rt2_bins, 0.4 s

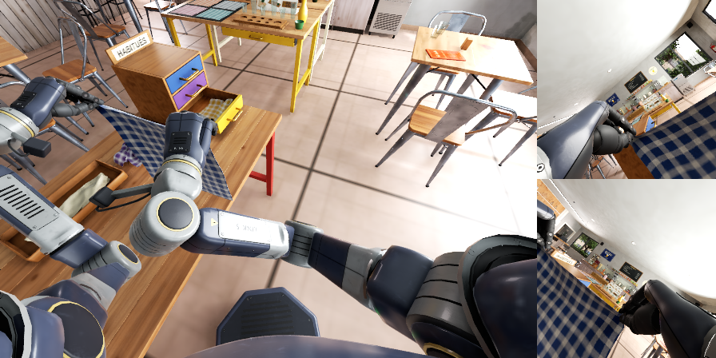R 450 121 366, 74 -4 -67, 67 -3 74, 0, tips 15 46 124, 22 53 126, 4 49 125, -11 45 120, -27 49 109. L 582 381 368, 70 -24 -67, -63 22 -74, 0, tips 17 -50 123, 25 -53 127, 4 -42 123, -13 -47 122, -28 -49 109. Base. Head -6 54. Camera 107 -4 662, 58 -6 -81, -10 -100 0

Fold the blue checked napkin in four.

0 128 128 128 128 128 128 255 128 128 128 128 128 128 128 128 128 128 128 128 128 128 128 128 128 128 128 128 128 255 128 128 128 128 128 128 128 128 128 128 128 128 128 128 128 128 128 128 128 128
